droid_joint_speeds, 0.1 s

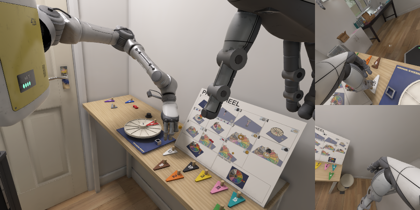R joints 46 83 -12 118 -101 91 -138, 515 -333 438, 0 0 -100, 100 0 0, 104, tips 9 -10 133, 25 112 135, 7 113 135, -11 113 131. L joints 63 64 -87 110 109 -32 -53, 538 186 81, 2 -8 -100, 2 100 -8, 16, tips 16 -35 134, 26 -67 135, 7 -67 136, -11 -43 71. Torso joints 823. Base. Camera 359 -525 519, 17 91 -38, 99 -16 5

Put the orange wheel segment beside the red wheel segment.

[-0.01, 0.00, 0.01, 0.00, 0.00, -0.01, 0.00, 0.00, 0.000, 0.000, 0.000, 0.000, 0.000, 0.000, 0.000, 0.000, 0.000, 0.000, 0.000, 0.000, 0.31, -0.57, -0.32, -0.13, -0.42, 0.23, 0.70, 0.84, 0.000, 0.000, 0.000, 0.000, 0.000, 0.000, 0.000, 0.000, 0.000, 0.000, 0.000, 0.000, 0.002, 0.000, 0.000, 0.00]
